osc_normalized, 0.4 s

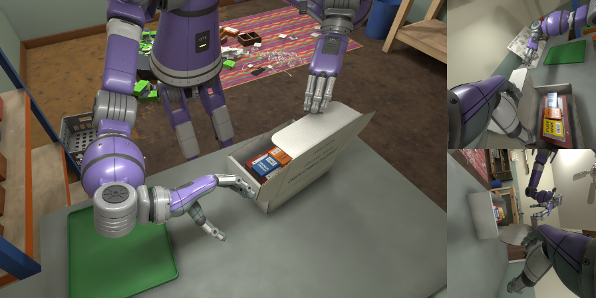R 584 -250 174, 61 50 -61, -38 87 32, 80, tips 15 -1 124, 20 95 125, 4 95 126, -13 95 122. L 469 59 261, 1 -2 -100, -62 79 -2, 80, tips 15 1 124, 21 -94 125, 4 -94 127, -12 -94 121. Base. Camera 820 -409 677, -58 35 -74, 54 84 -3

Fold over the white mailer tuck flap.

[0.000, 0.000, 0.000, 0.000, 0.000, 0.000, -0.68, 0.000, 0.000, 0.000, 0.000, 0.000, 0.000, 0.000, 0.000, 0.000, 0.000, 0.000, 0.000, 0.057, 0.002, -0.226, 0.000, 0.000, 0.000, -0.68, 0.000, 0.000, 0.000, 0.000, 0.000, 0.000, 0.002, -0.002, -0.008, 0.000, 0.000, 0.000, 0.000, 0.000, 0.000]
